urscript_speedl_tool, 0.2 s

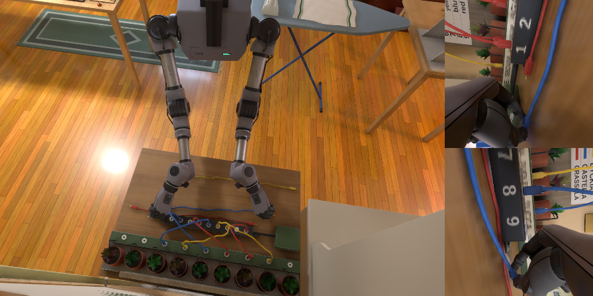R -260 1142 297, -70 68 -22, 15 -17 -97, 0, tips 8 40 123, 21 56 126, 5 45 62, -12 43 56, -28 40 51. L 250 1143 304, 71 68 -19, 9 18 98, 0, tips 13 -37 123, 21 -57 125, 5 -43 72, -11 -40 64, -27 -37 58. Base. Camera 1158, 3 87 48, 100 -3 0

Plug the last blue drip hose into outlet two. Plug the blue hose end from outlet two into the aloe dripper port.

speedl(in_tool([0.000, 0.000, 0.000, 0.00, 0.00, 0.00]), a=5) # right
rq_move(255) # right
set_thumb([0.000, 0.000, 0.000]) # right
set_index([0.000, 0.000, 0.000]) # right
set_middle([0.000, 0.000, 0.000]) # right
set_ring([0.000, 0.000, 0.000]) # right
set_little([0.000, 0.000, 0.000]) # right
speedl(in_tool([-0.007, -0.001, -0.006, 0.00, 0.00, 0.00]), a=5) # left
rq_move(255) # left
set_thumb([0.002, -0.009, -0.004]) # left
set_index([0.000, 0.009, -0.004]) # left
set_middle([0.000, 0.000, -0.014]) # left
set_ring([0.000, 0.000, -0.014]) # left
set_little([0.000, 0.000, -0.007]) # left
set_base([0.000, 0.000, 0.00])
